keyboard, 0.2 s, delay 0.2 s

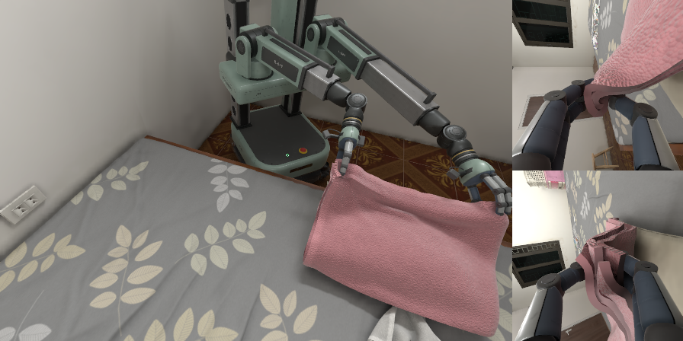R 264 557 522, -29 41 -87, 12 91 39, 9, tips 0 -12 144, 12 13 146, -12 15 146. L 651 558 389, 14 23 -96, -4 97 23, 5, tips 0 14 147, 12 -8 148, -12 -6 147. Camera 775, 1 73 69, 100 -1 0

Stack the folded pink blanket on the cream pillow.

R> a1 x9 L> x5
